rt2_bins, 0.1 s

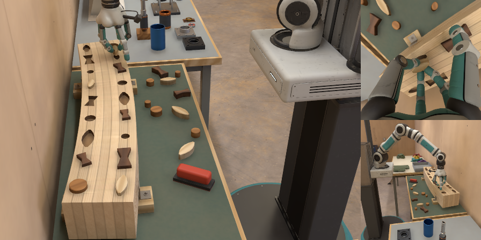R 590 -286 184, 0 0 -100, 99 10 0, 16, tips 0 -16 146, 89 -29 145, 9 13 146, -10 12 146, -89 -29 146. Base. Camera 580 1144 826, -13 -82 -56, -99 15 0

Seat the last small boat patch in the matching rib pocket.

0 127 128 126 128 128 127 254 128 128 128 128 128 128 128 128 128 128 128 128 128 128 128 128 128 128
